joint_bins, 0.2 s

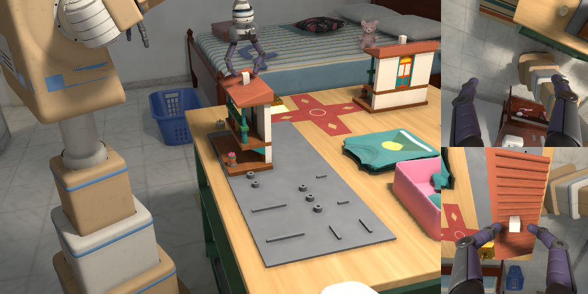R joints 112 7 -122 67 -71 31 -7, 480 -171 1070, 0 0 -100, -92 39 0, 45, tips 0 -31 146, 0 30 146. L joints 122 44 -111 114 -83 21 -113, 358 309 1109, 0 0 -100, 0 -100 0, 126, tips 0 75 146, 0 -74 147. Torso joints 599. Base. Camera -251 -1117 1457, 48 74 -47, 81 -58 -7

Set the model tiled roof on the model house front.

133 127 129 127 124 133 126 91 128 128 128 128 128 128 128 128 128 128 128 128 128 255 128 128 128 128 128 128 128 128 128 128
